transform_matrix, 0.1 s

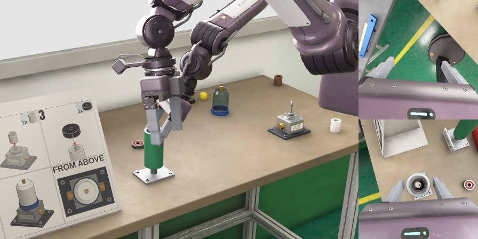R 515 199 120, 32 43 -85, 80 -60 0, 65. L 348 389 246, -23 11 -97, 21 -97 -15, 110. Camera -268 1327 762, 49 -78 -40, -84 -54 2
right matrix: 0.512 0.797 0.320 0.515 0.674 -0.604 0.425 0.199 0.532 -0.002 -0.847 0.120; gripper: 0.065
left matrix: 0.951 0.206 -0.229 0.348 0.235 -0.966 0.106 0.389 -0.200 -0.154 -0.968 0.246; gripper: 0.110

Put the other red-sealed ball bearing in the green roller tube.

right matrix: 0.513 0.797 0.319 0.514 0.675 -0.604 0.424 0.197 0.531 -0.002 -0.848 0.129
left matrix: 0.951 0.206 -0.229 0.348 0.235 -0.966 0.105 0.389 -0.200 -0.154 -0.968 0.245
